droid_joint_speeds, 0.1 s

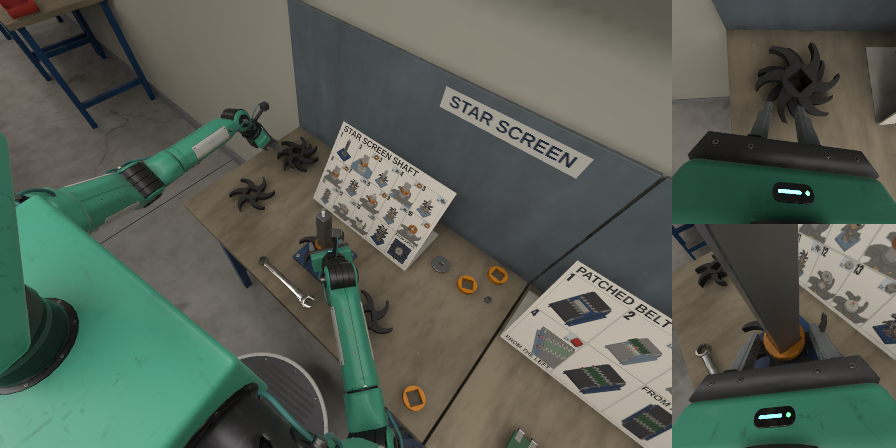R joints 12 15 -44 99 -156 42 -7, 546 46 88, 53 62 -58, 76 -64 1, 72. L joints 40 32 -26 51 -121 53 -32, 788 442 87, 54 -23 -81, -38 -93 1, 34. Torso joints 778. Base. Camera 147 -255 956, 46 30 -83, 57 -82 2

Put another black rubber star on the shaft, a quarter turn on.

[-0.14, 0.18, 0.07, 0.37, 0.00, 0.14, 0.06, 0.35, -0.01, 0.01, 0.00, 0.03, -0.01, 0.00, 0.02, 0.69, 0.000, 0.000, 0.000, 0.00]
